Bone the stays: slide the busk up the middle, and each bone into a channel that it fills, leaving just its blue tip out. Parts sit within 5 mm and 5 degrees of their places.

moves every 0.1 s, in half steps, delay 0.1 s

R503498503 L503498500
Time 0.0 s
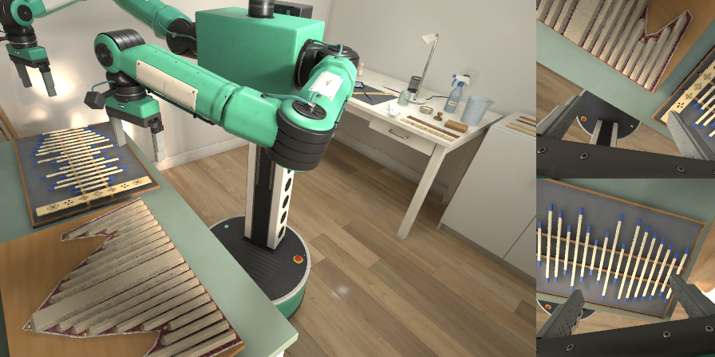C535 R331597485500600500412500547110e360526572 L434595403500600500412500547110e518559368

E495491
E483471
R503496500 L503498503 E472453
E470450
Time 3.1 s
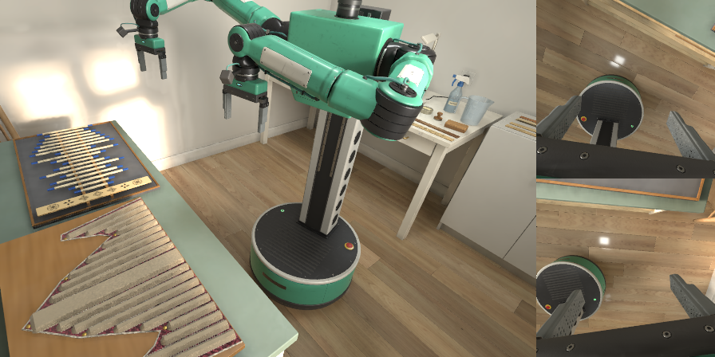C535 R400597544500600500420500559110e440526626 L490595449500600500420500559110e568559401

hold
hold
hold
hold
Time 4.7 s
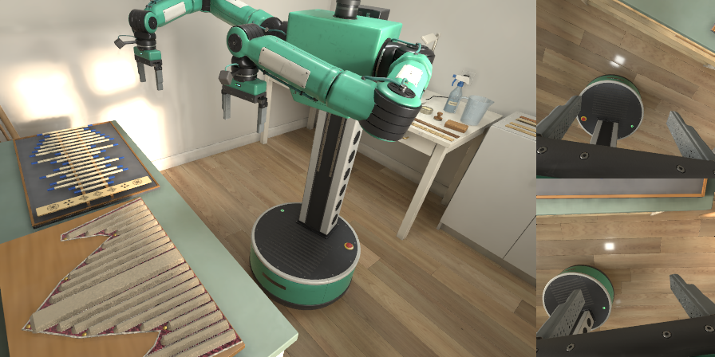C535 R397608541500600496428503569110e437539627 L490595448500600500420500559110e568559401

R501574441494518504500e464590468
R507572424494516504500
R514568409493514506500e459590441
R518560396492510507500e461578428
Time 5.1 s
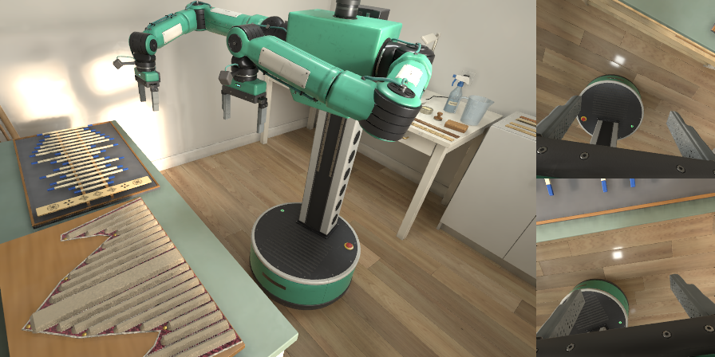C535 R397625529498600492437505578110e430558620 L490596448500600500420500559110e568559401

R523546380492508512500e459566410
R527534373493506514500e461554404
R531522369491504515500e465540397
R534510372490502517500e470526395
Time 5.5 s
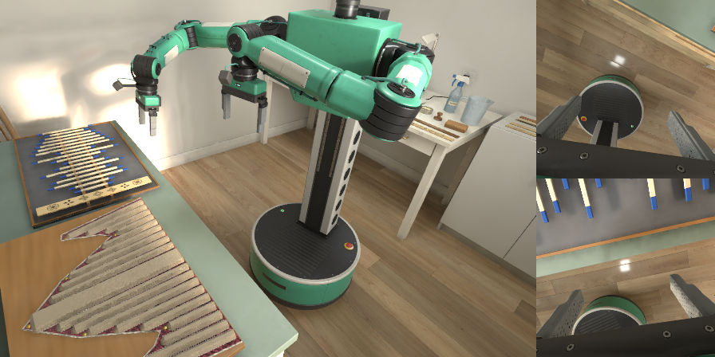C535 R401636503490599487442505582110e421572602 L490595448500600500420500559110e568559401

R535498375490500522500e473514392
R534488381490498522500e479504395
R533482392488496521500e485494406
R532478404488496521500e489484411
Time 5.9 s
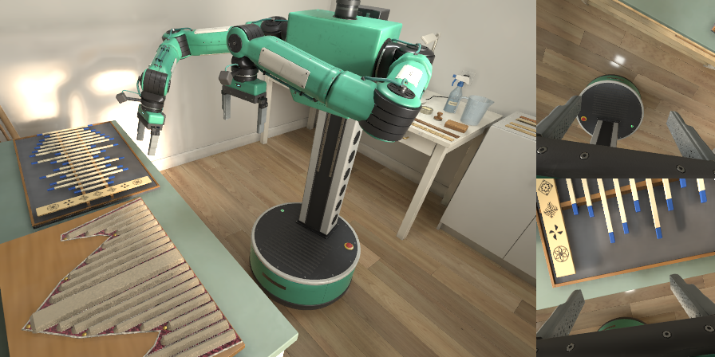C535 R408637476476595480442502582110e415576580 L490596448500600500420500559110e568559401

R529476421489498519500e493480421
R524474434491498515500e496482438
R519478449492496512500e499486451
R514484467496498509500e500490462
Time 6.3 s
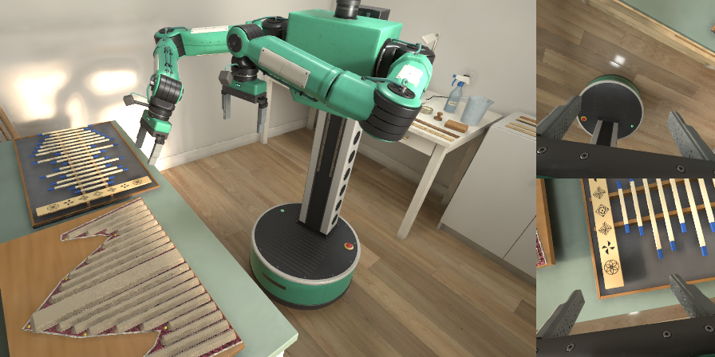C535 R413632457464589472440501580110e414572563 L490595448500600500420500559110e568559401

R510490483497500505500e500494476
R505494494
hold
hold
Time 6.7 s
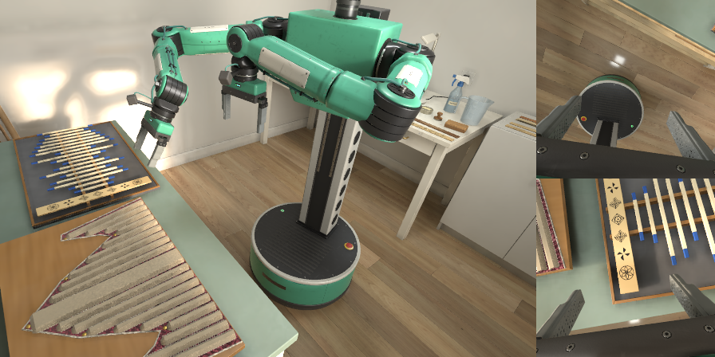C535 R415630452460587470440500580110e414570558 L490595448500600500420500559110e568559401

hold
hold
R504496500
R506494501
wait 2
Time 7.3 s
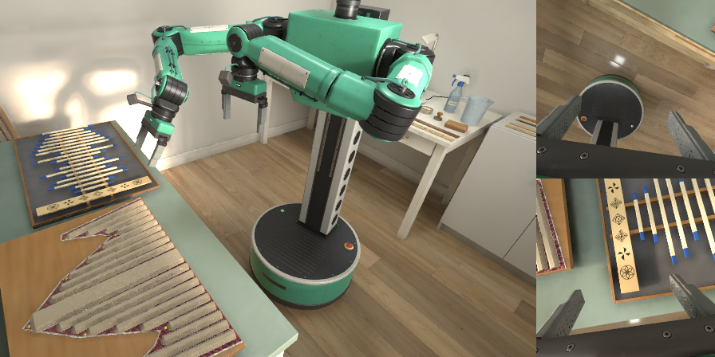C535 R416630452460587470440500580110e414570558 L490595448500600500420500559110e568559401

hold
R502508501500500500460 L511502492505498504500e521494488
R502520501500500500460 L522508482509494509500e546490478
R502530501500498500460 L536514466515490516500e577510468
R504532500 L545520457521486521500
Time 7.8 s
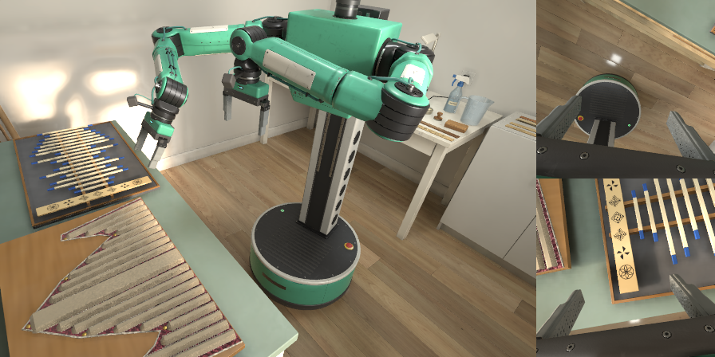C535 R415632453460587470440500580110e414571558 L491596446497600503418496558110e573557399

R504536500499500502460 L552524451525486523500
R503534499499500502460 L552524451525486523500e619572479
R502534501500500500500 L552524451525484523500e618572489
R501534503 L553526450526484524500
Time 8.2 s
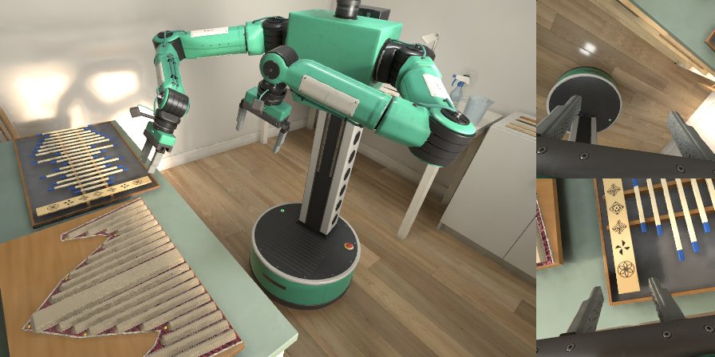C535 R416640452460587469439500579048e414574558 L501601436480596519416473546110e597568392

R504520502 L551524449526484525500
L548524450524484525500
L551524449525484523500
L552524447525484523500
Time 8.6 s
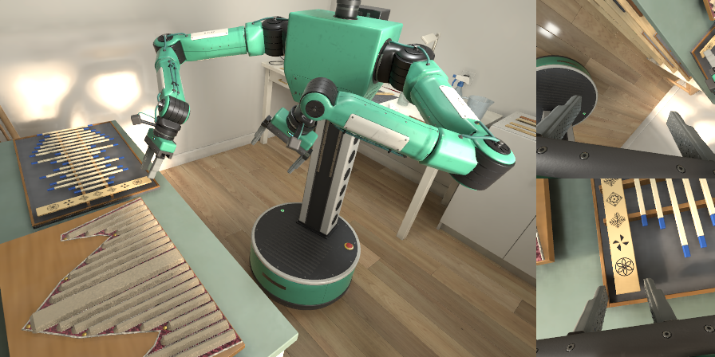C535 R416645452460587470439500579047e415576557 L512607425460586532418451529110e624580393

L552522447524484525500
L552524445524484525500
L555524444526484524500
L553522443526484524500
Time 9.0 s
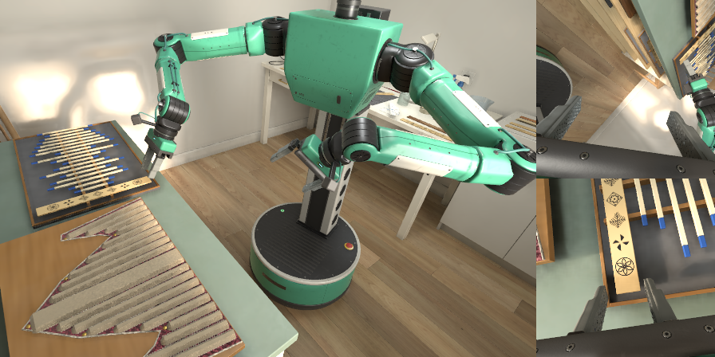C535 R416645452460587470439500579047e415577557 L523612413441570541426433508110e648586400

L552524442524484525500
L548524445524484525500
L550522446526484524500e545512532
L552518447525484523500e537510529
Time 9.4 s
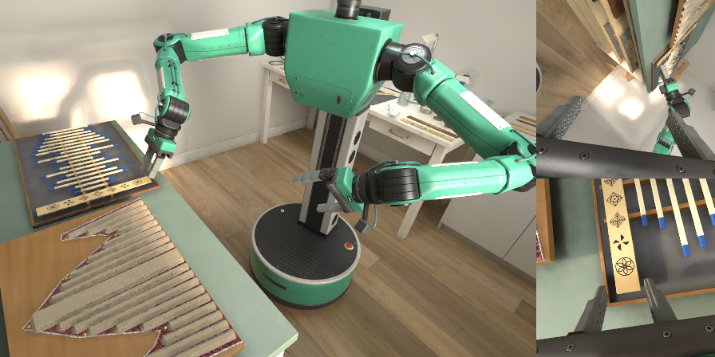C535 R416645452460587470439500579047e415577557 L534618400425549544440421486110e663590409

L555514444524484525500e531514528
L554516446524486525500
L551520449525486523500
L546522453523486522500
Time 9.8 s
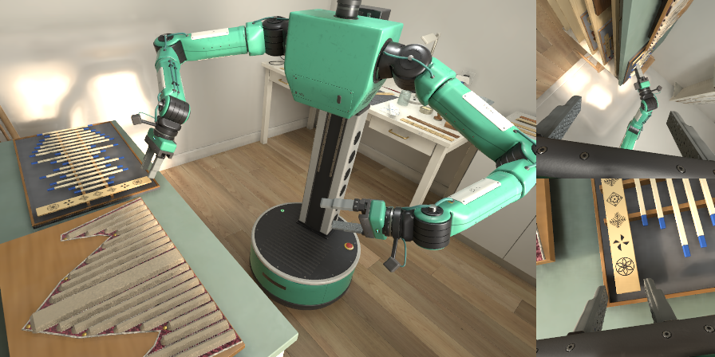C535 R416645452460587470439500579047e415576557 L546622387413526542458416465110e671592416

L535514463518488517500
L522506477512492512500
L509502491
L503498499
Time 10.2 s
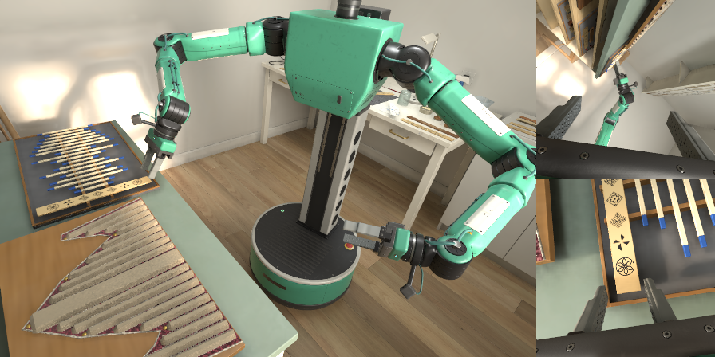C535 R416645452460587470439500579047e415576557 L554625379407509537472418450110e672597419

hold
hold
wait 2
R499500502
R496500503 L500496504
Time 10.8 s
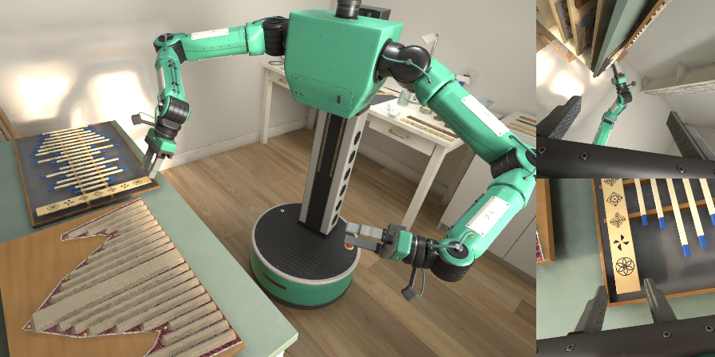C535 R416645452460587470439500579047e415576557 L555625378407508537473418450110e672597420

R498498504
L500498504
hold
hold
R499512502
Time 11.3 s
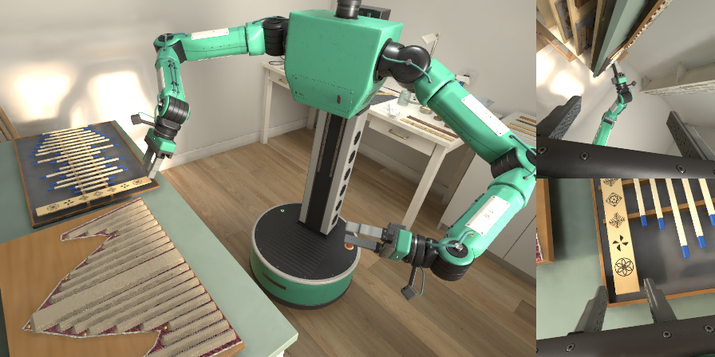C535 R415645453460587470439500579047e415576557 L554625379407508537473418450110e673597420

R499526502
R501532503
R502528501
R502520501
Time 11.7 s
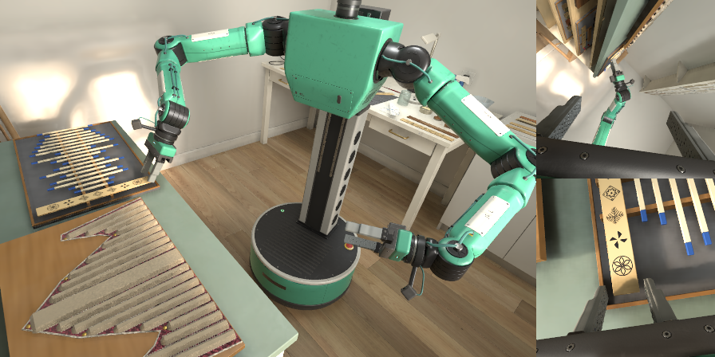C535 R415650453460587470439500579047e415579557 L554625379407508537473418450110e673597420

R501508503
R501500503
hold
R501500503500500500460
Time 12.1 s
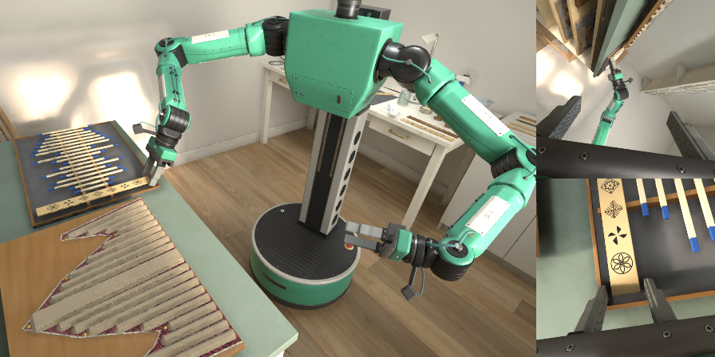C535 R415652452460587470439500579047e415580557 L554625379407508537473418450110e673597420

R501500503500500500460
R501500503500500500460
R499498502500500500490
R499496502500500500490
R501482503500500500490
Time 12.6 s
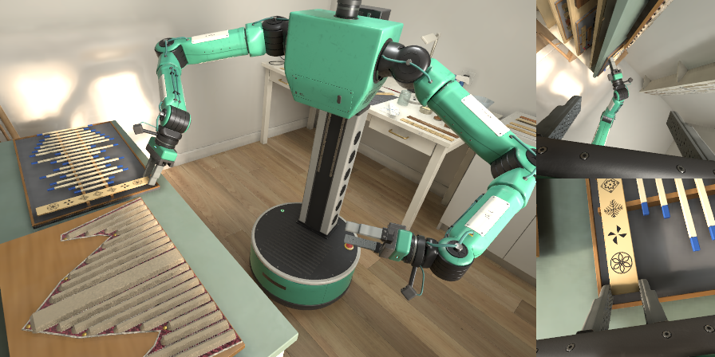C535 R416653453460586469439500579034e416580557 L554625379407508537473418450110e672597420

R506464501e496480494
R525442494
R548432487
R575452482
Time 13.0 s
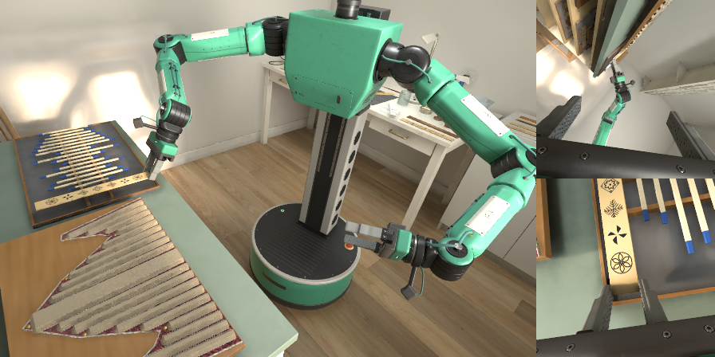C535 R418646452460587469439500579034e415577556 L554625379407508537473418450110e673597420

R596478475
R605494470e515512425
R607494466e519508418
R606496468500498500500
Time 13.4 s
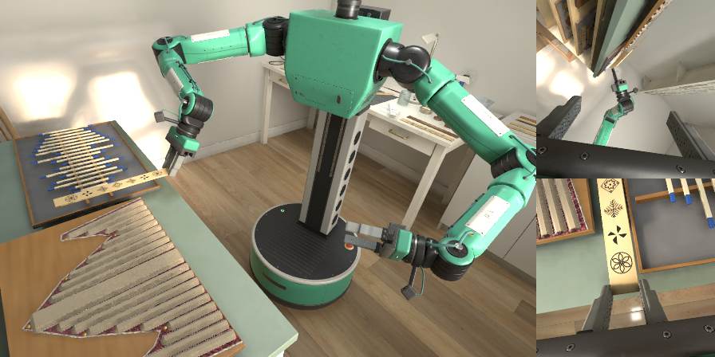C535 R437639447460587470439500579034e416577545 L554625379407508537473418450110e673597420

R603500469
R603502469
R604502467e541518413
R604500467e545514413
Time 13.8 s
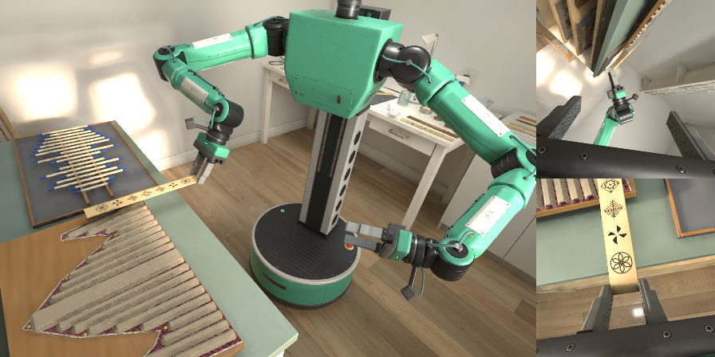C535 R459639439460587470439500579034e423581528 L554625379407508537473418450110e673597420

R600498470500498500500e549516419
R601500473e555518422
R601500475e560518424
R602500475e565518427
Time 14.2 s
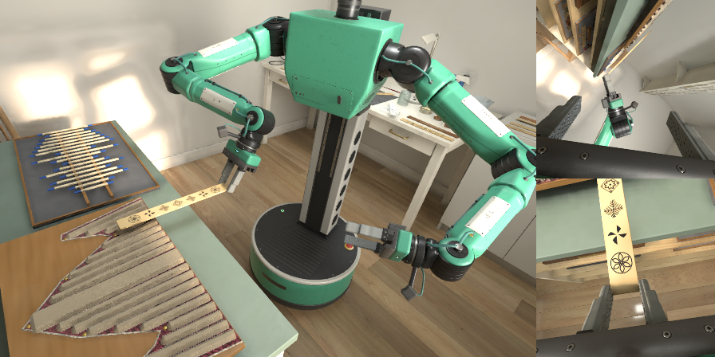C535 R482640432460587470438499578034e434585509 L555625379407508537473418450110e673597420

R606500477e569516429
R606498477498498499500e575514431
R606496477e579514436
R592500479e574512446
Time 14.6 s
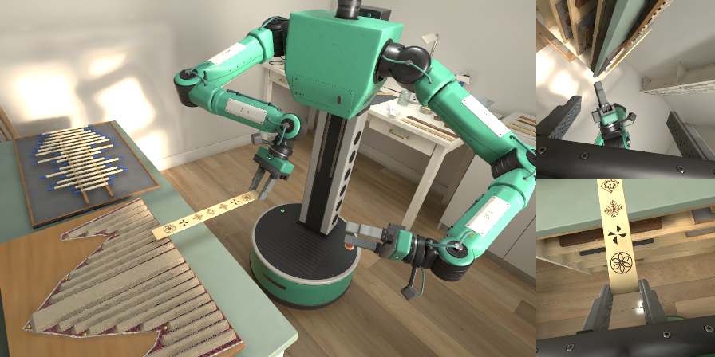C535 R505640426461587469438500578034e449588494 L555625379407508537473418450110e673597420

R572508483e561512460
R539516488
R510522494
R495522497
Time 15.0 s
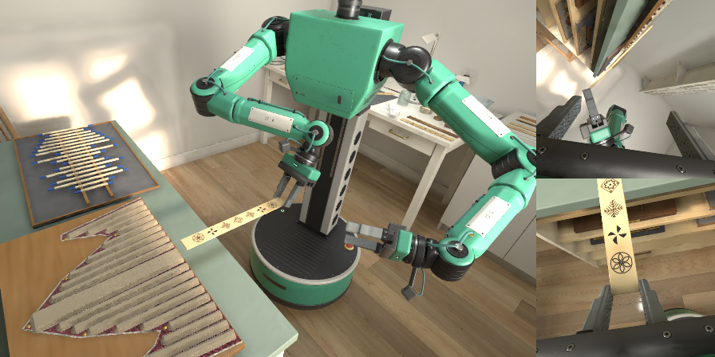C535 R521642422461587469438500578034e461591485 L555625379407508537473418450110e673597420

R493518501
R496510503
hold
hold
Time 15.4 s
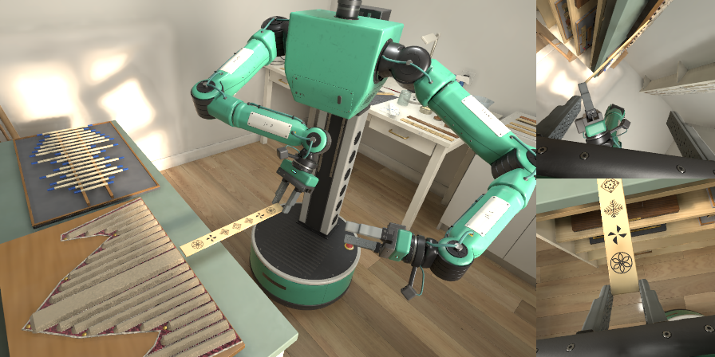C535 R520646421461587469437500578034e461593486 L554625379407508537473418450110e673597420

hold
R502496501
R503494499
R498494495
R492496494
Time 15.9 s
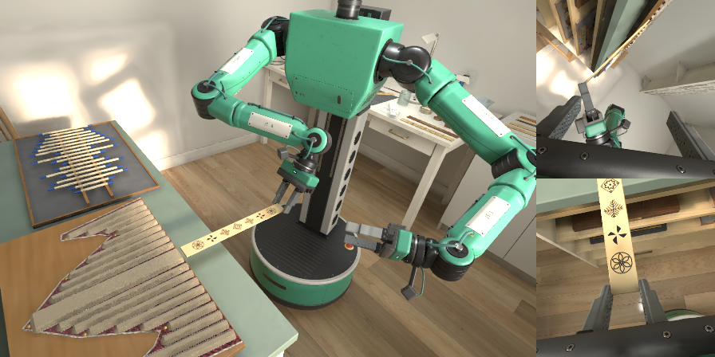C535 R520646421461587469437500578034e462593486 L555625379407508537473418450110e673597420

R489498495
R487498494
R486498491
R485498491
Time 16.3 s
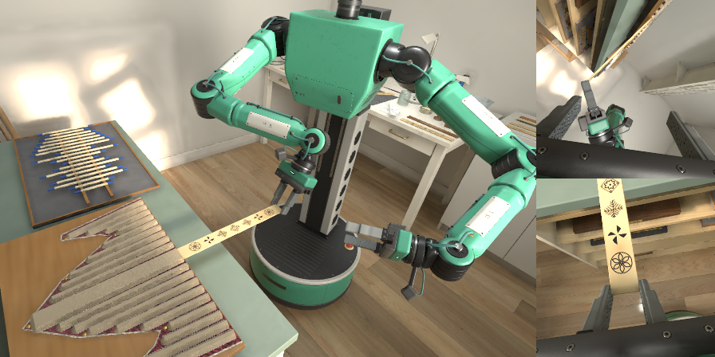C535 R518646419461587469437500578034e461592486 L555625379407508537473418450110e673597420

R489498495
hold
hold
hold
R484498488e496490498
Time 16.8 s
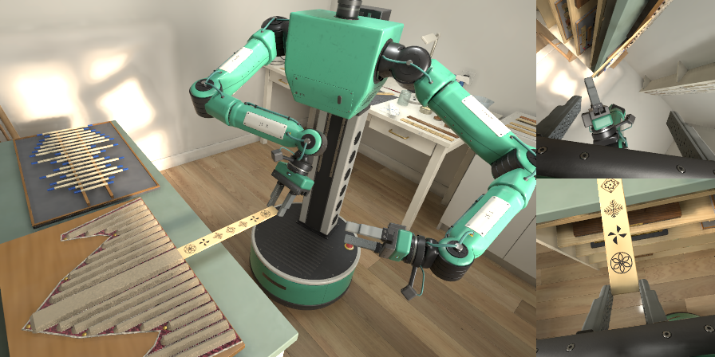C535 R516646417461587469437500578034e460592486 L555625379407508537473418450110e673597420

R464498472e491484500
R439498456e485484504
R423498444e484488506
R415498436e488486503
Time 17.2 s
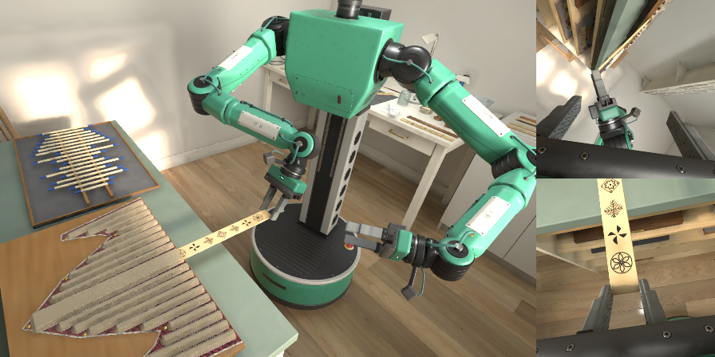C535 R511646413461587469438500578034e458589487 L555625379407508537473418450110e672597420

R412498434e491484500
R413496432e497486496
R414494433e504486491
R414496433e510488487
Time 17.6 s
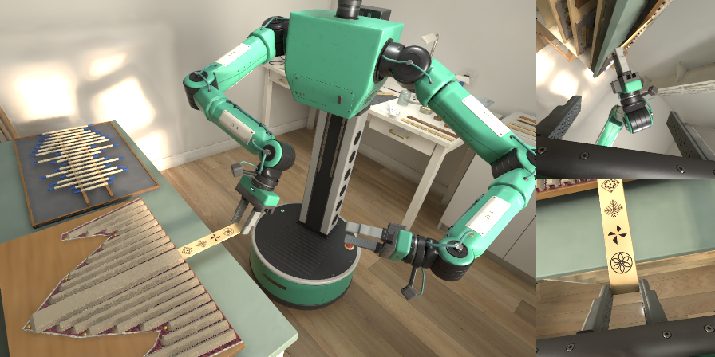C535 R490646396461587469437500578034e456586487 L555625379407508537473418450110e673597420

R414498435e520494481
R416500434e528492478
R421498438
R444498456
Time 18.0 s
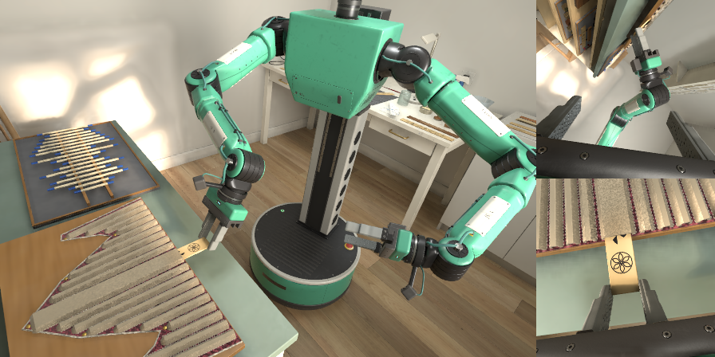C535 R471646381462587469437500578034e458584485 L554625379407508537473418450110e673597420

R471498477
R490498493
hold
R502498501
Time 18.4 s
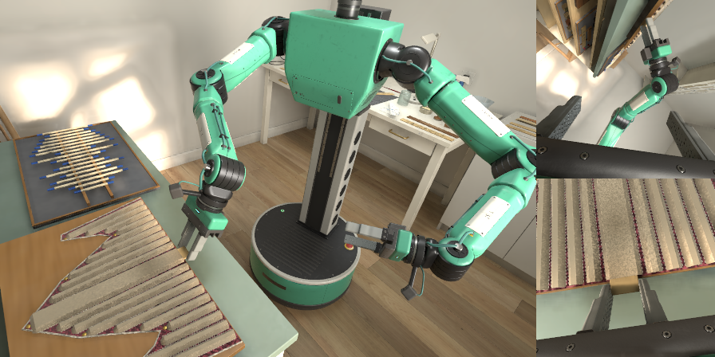C535 R462646375461587469437500578034e462583482 L555625379407508537473418450110e673597420

hold
R502498501499500502514
R502498501499500502509
hold
hold
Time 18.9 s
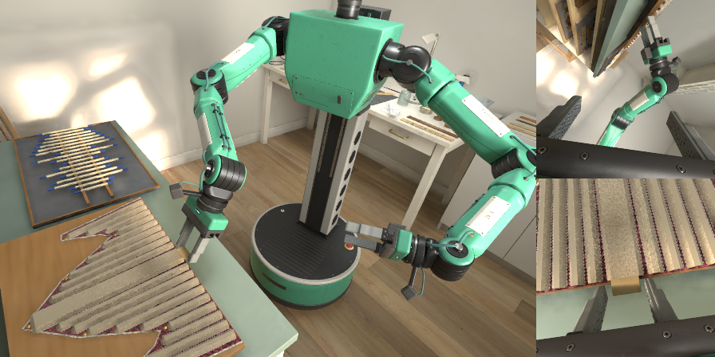C535 R463646374461587469437500578048e463583481 L555625379407508537473418450110e673597420

R501496507
R508480511
R509464518500500500473
R486462540
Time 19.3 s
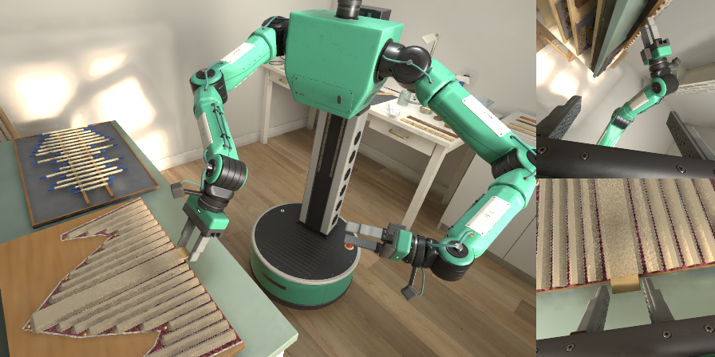C535 R463645375461586469437500578043e462582482 L554625379407508537473418450110e673597420

R457474564e429486546
R439484582501502498500
R435492591
R437498596
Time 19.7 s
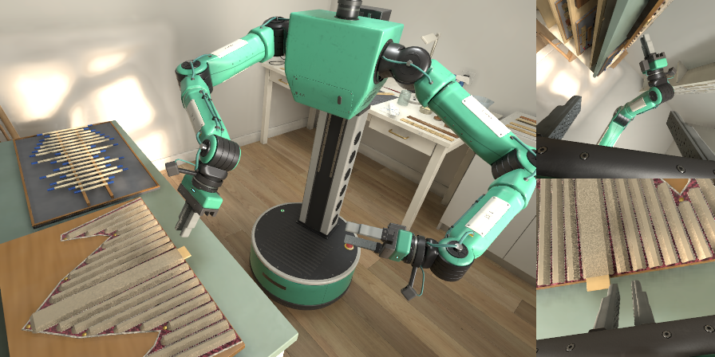C535 R456639387461586469437500578016e447580492 L554625379407508537473418450110e673597420

R435502600500500500500e428502587
R434502597e434496588
R435502591e445494584
R433500590e449496589
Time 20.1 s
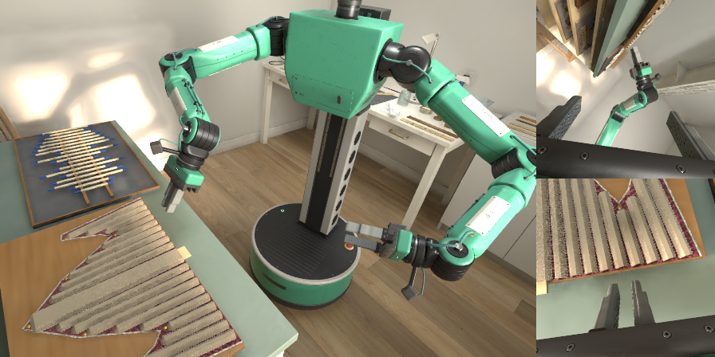C535 R443639407461586469437500578016e431580511 L555625379407508537473418450110e673597420

R435498591500502500500e455496590
R435498591e460492589
R434500593e466492590
R436498589e472488586
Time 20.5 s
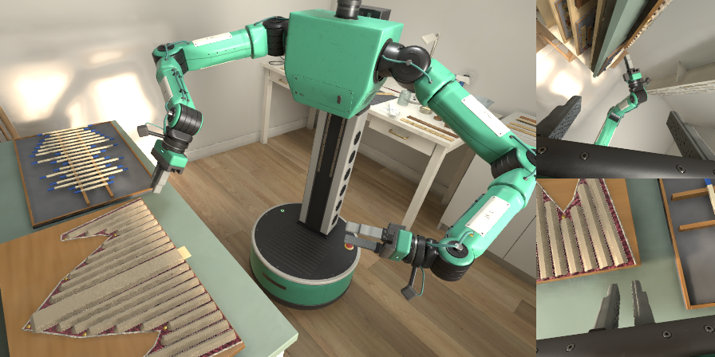C535 R428639426460586469438500579016e420578531 L555625379407508537473418450110e673597420

R435494586
R434494588
R431500589
R434502588
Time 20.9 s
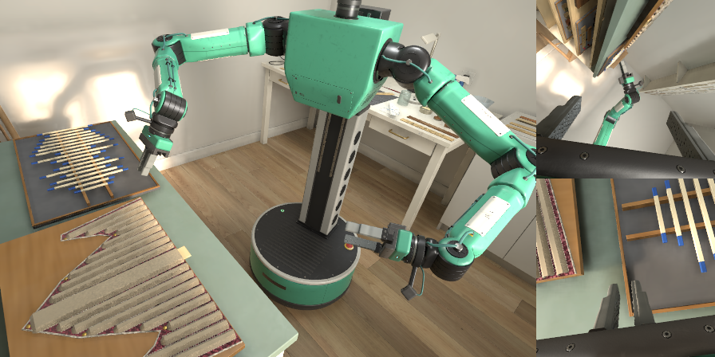C535 R414638445460586469438500579016e415575552 L555625379407508537473418450110e673597420

R436500589500502500500e496482589
R437502592e500480589
R433504595e505484587
R435504591e509484579
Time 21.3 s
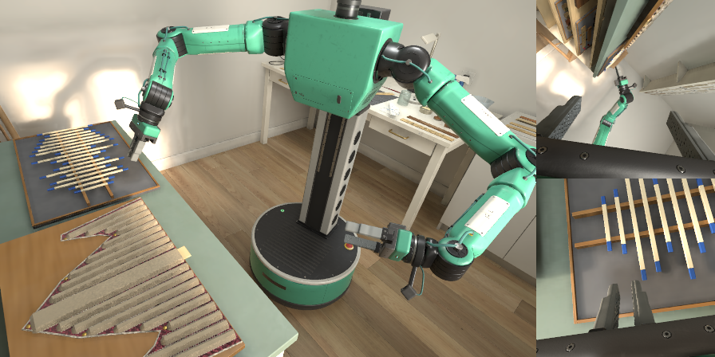C535 R400639465460586469439500579016e414572573 L554625379407508537473418450110e673597420

R434500588
R436498589
R438498590
R438502588
